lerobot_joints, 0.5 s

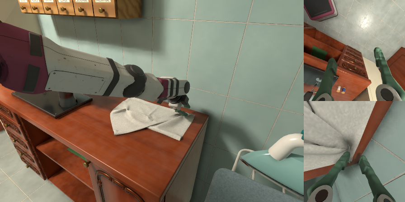R joints 22 61 19 -131 35 -93, 391 -733 39, 28 -57 -77, 63 -50 59, 26. L joints 54 46 54 -144 115 169, 532 383 208, 0 0 -100, 0 100 0, 100. Torso joints 750. Camera -233 -418 465, 85 -20 -49, -23 -97 1
{"right_j1.pos": 21.8, "right_j2.pos": 61.1, "right_j3.pos": 19.4, "right_j4.pos": -131.1, "right_j5.pos": 34.8, "right_j6.pos": -93.3, "right_grip.pos": 26, "left_j1.pos": 54.5, "left_j2.pos": 46.4, "left_j3.pos": 53.7, "left_j4.pos": -144.3, "left_j5.pos": 115.1, "left_j6.pos": 169.1, "left_grip.pos": 100, "t1.pos": 750.0}

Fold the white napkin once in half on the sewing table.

{"right_j1.pos": 22.5, "right_j2.pos": 64.3, "right_j3.pos": 22.3, "right_j4.pos": -128.4, "right_j5.pos": 45.0, "right_j6.pos": -94.5, "right_grip.pos": 37, "left_j1.pos": 54.3, "left_j2.pos": 46.5, "left_j3.pos": 53.7, "left_j4.pos": -144.1, "left_j5.pos": 115.1, "left_j6.pos": 169.0, "left_grip.pos": 100, "t1.pos": 750.2}
